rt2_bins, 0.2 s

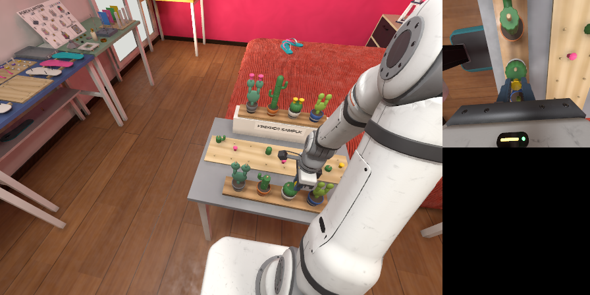R 390 -55 118, 0 0 -100, 100 -5 0, 21. Base. Camera -1 162 752, 63 10 -77, 16 -99 0

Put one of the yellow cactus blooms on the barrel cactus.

0 129 128 126 128 128 128 217 128 128 128
